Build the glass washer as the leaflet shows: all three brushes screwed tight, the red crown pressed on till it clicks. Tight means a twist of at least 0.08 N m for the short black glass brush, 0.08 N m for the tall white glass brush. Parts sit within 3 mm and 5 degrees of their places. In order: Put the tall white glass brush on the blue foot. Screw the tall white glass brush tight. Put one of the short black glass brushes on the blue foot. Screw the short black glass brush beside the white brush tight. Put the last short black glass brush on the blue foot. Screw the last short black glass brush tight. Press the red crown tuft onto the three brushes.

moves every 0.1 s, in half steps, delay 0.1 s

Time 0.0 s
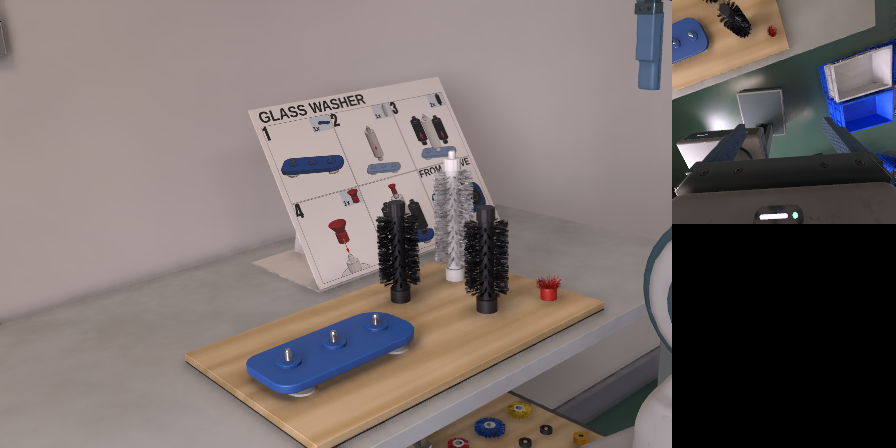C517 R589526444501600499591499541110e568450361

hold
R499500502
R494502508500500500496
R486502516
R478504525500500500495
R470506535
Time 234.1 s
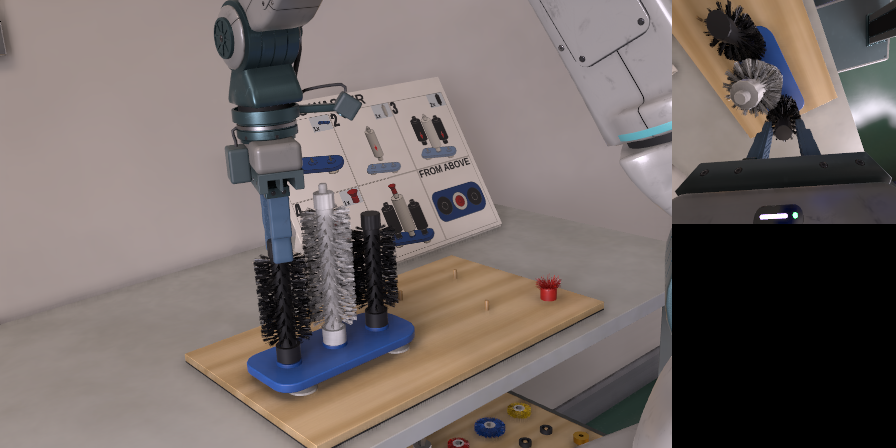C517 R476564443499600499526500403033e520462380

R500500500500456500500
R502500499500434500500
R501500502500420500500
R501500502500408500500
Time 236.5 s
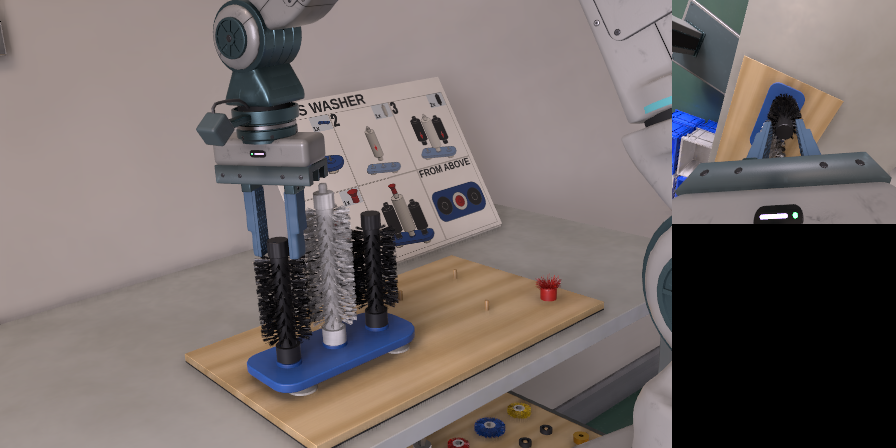C517 R477564445500600501407500536033e536461396

hold
R500500500
hold
R499500498500500500494
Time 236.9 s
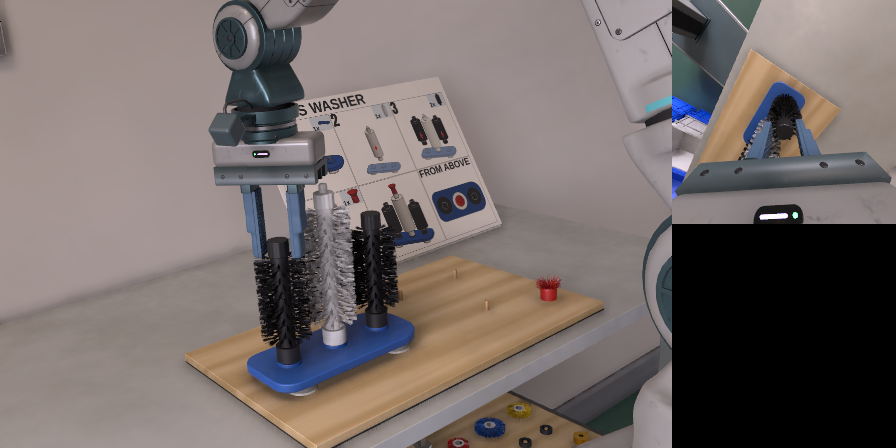C517 R477565445500600501404500527033e537461397

hold
R500500500501500502494
hold
R501500502500500500494
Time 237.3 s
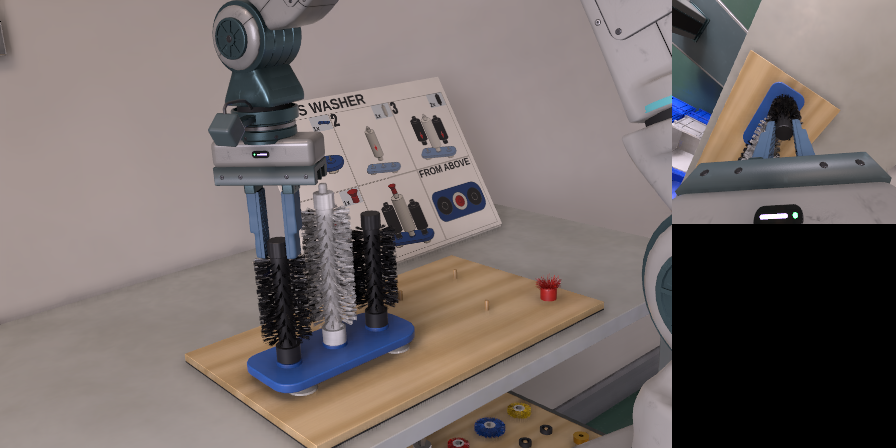C517 R477564445499600501404499526023e537461397

hold
hold
hold
R500500500500512500500
R501500502500522500500
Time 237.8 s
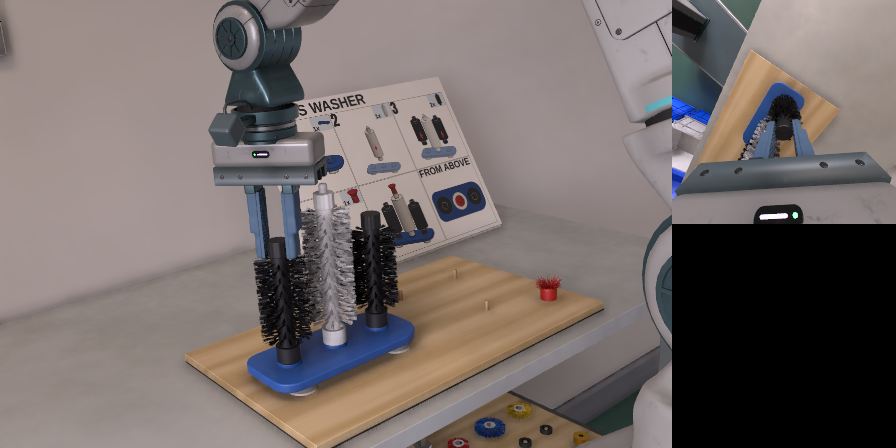C517 R477564445499600501404499529023e537461397

R501500502500532500500
R501500502500538500500
R501500502500546500500
R501500502500552500500
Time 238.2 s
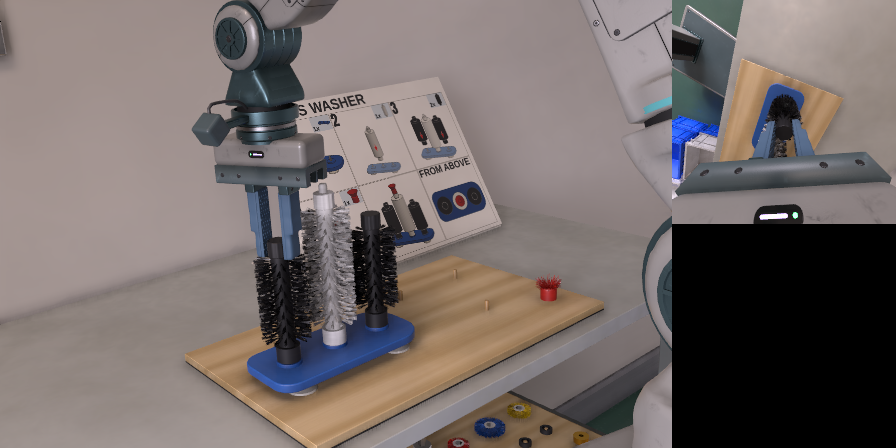C517 R477565445500600501415499553023e536461396

R501498502500554500500
R500498500500554500500
R500498500500554500500
R502498501500554500500
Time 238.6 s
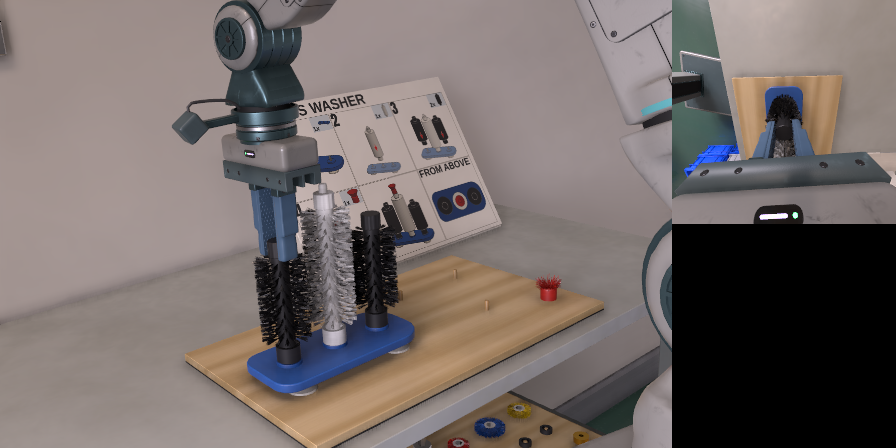C517 R478565445500600501442499582023e534461394

R502498501500554500500
R502500499500554500500
R501500502500554500500
R501500502500552500500
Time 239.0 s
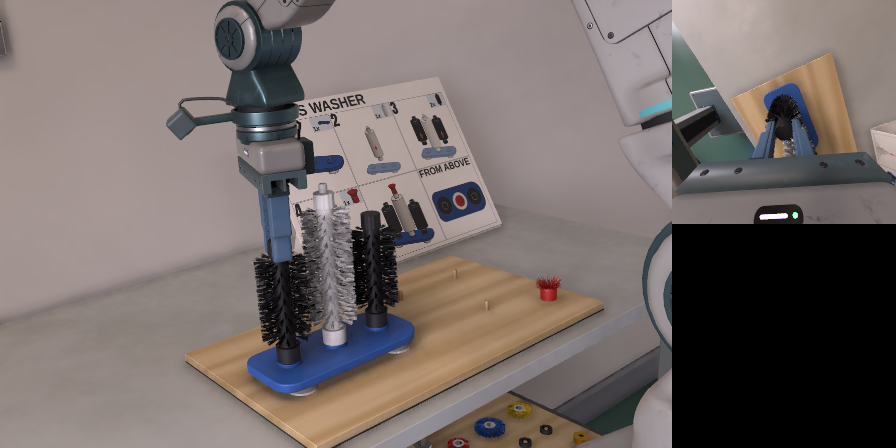C517 R478565444501600501478499597023e533460393

R500500500500552500500
R500498500500554500500
R502498499500554500500
R502498499500554500500
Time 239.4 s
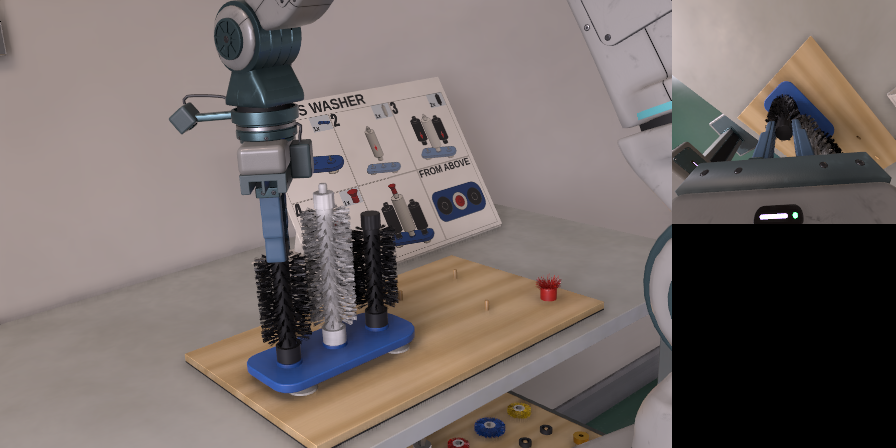C517 R479565444501600501511499599023e532460391

R502498499500554500500
R502498499500554500500
R502498499500552500500
R502498499500552500500
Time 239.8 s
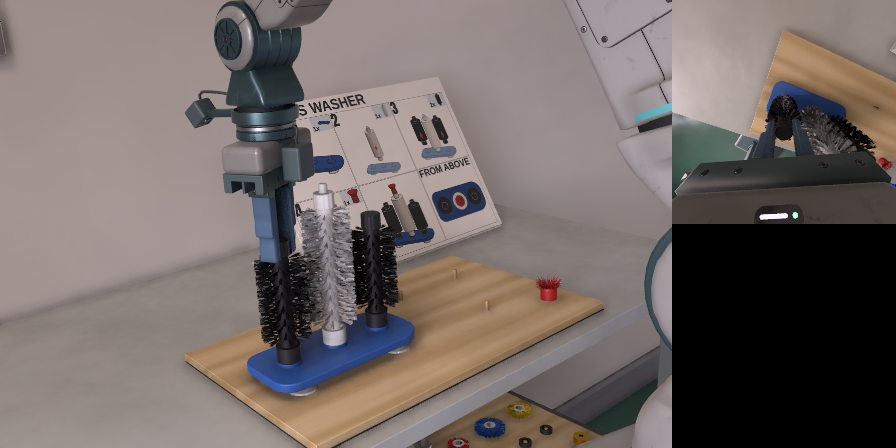C517 R479565443501600500548499587023e530460390

R502498499500554500500
R502498499500554500500
R502498499500554500500
R502498499500554500500
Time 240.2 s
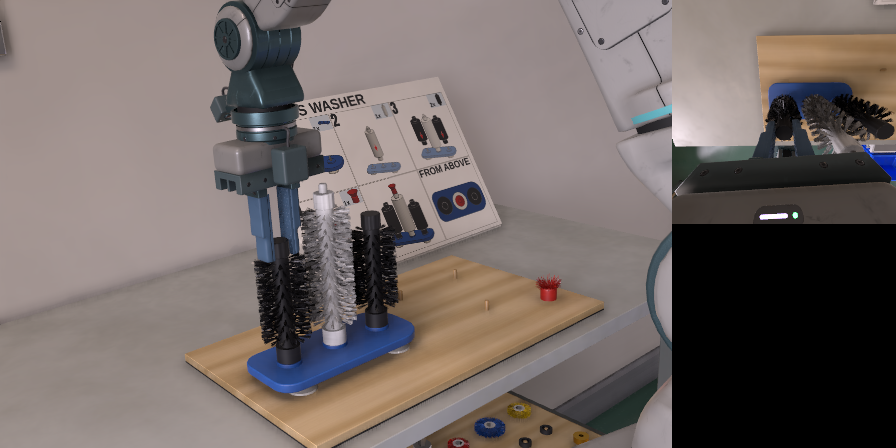C517 R479565443501600500581499559023e528460388

R502498499500554500500
R502498499500552500500
R502498499500552500500
R502498499500554500500
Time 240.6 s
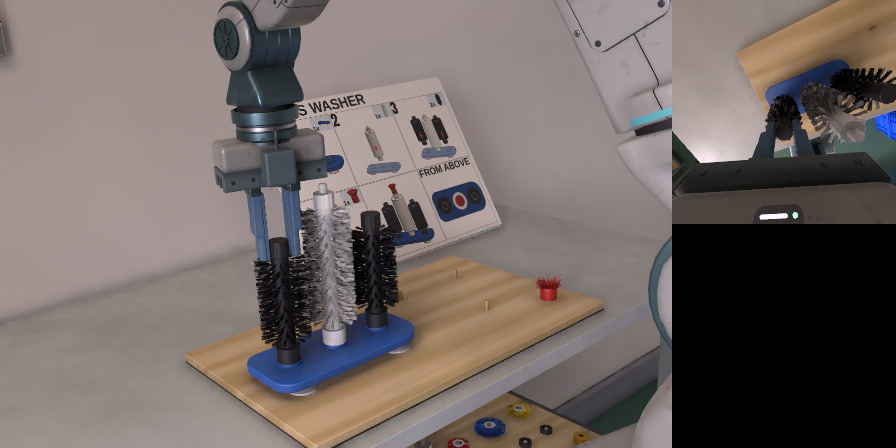C517 R478565442501600499597499524023e527460387

R502498499500554500500
R502498499500554500500
R500498500500554500500
R500498500500554500500
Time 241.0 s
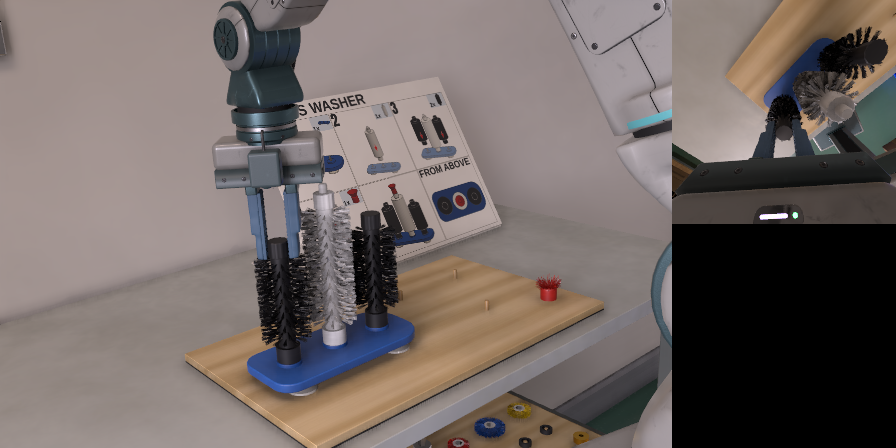C517 R478565442501600499599499490023e526461386

R500498500500552500500
R500498500500552500500
R500498500500554500500
R500498500500554500500e488504487
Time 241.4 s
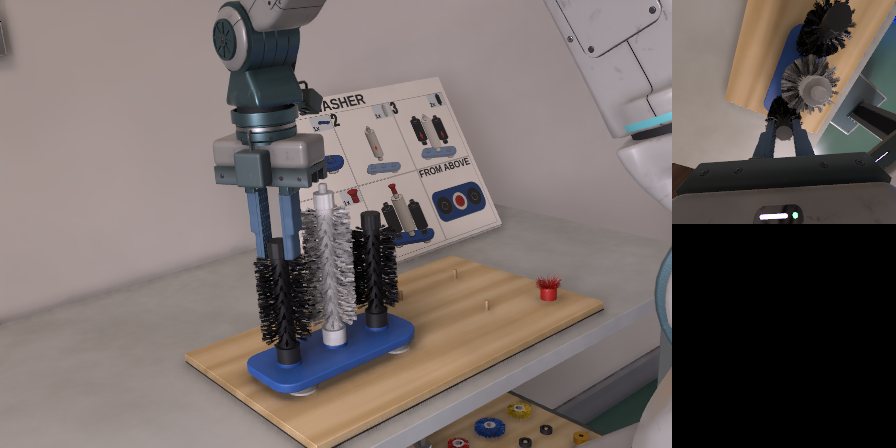C517 R477565442500600499588499453023e524461384

R500498500500554500500
R502498499500554500500
R502498499500552500500
R502498499500552500500
